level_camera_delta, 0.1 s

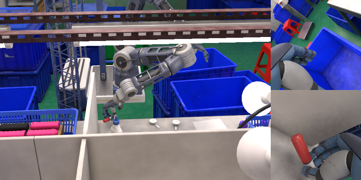R -140 932 1466, 0 100 0, -94 0 35, 11, tips 13 27 104, 18 51 105, 3 50 105, -11 46 102. L 358 739 1778, 0 100 0, -100 0 -6, 81, tips 13 10 103, 18 -89 104, 3 -89 105, -11 -90 102. Camera 980, 0 46 89, 100 1 0

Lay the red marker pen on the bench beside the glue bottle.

R504500496500498500489t501514495i499493497m500495498r500500500 L500500500500500500500
